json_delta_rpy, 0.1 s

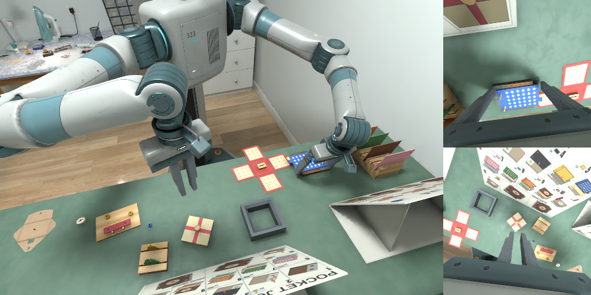R 513 -408 259, 1 -2 -100, -21 -98 2, 18. L 644 54 33, -26 15 -95, -50 -87 0, 128. Base. Camera 804 -549 707, -52 46 -72, 70 71 -4

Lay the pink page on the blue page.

{"left": {"position": {"x": 1.7, "y": 2.3, "z": 11.1}, "rotation": {"roll": -0.5, "pitch": -0.9, "yaw": 0.0}}}
